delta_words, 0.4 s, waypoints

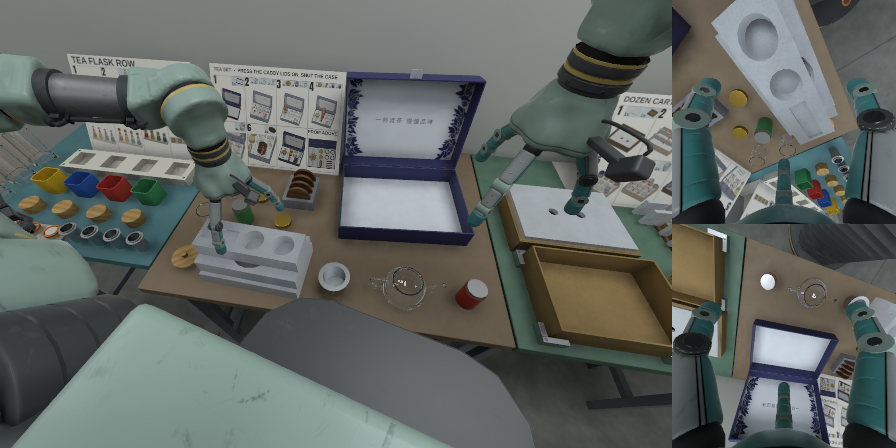R 252 275 271, 0 100 0, -93 0 37, 142, tips 0 -82 147, 71 41 147, -71 41 147. L -199 421 344, -1 100 0, -21 -1 -98, 142, tips 0 82 147, 71 -41 147, -71 -41 147. Base. Head 22 52. Camera 605, 0 80 61, 100 0 0

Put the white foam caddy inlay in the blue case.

R right 0 tipaway 0 L right 11 down 10 away 1 tipright 1 B500500500 E501500
